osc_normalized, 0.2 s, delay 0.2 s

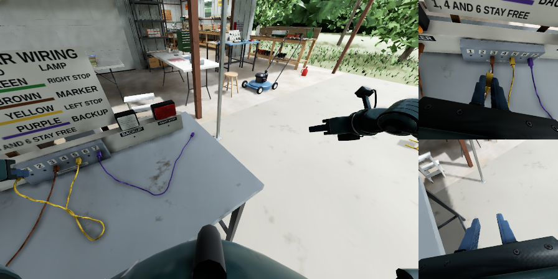R 527 -391 177, 74 10 -67, 14 -99 1, 34. L 359 545 136, 60 24 -76, 37 -93 0, 12. Base. Head 0 40. Camera 114 0 472, 77 0 -64, 0 -100 0

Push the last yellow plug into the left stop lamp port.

[0.000, 0.000, 0.000, 0.000, 0.000, 0.000, 0.39, 0.000, 0.000, 0.000, 0.000, 0.000, 0.000, 1.00, -0.093, 0.153, 0.048, 0.000, 0.000]
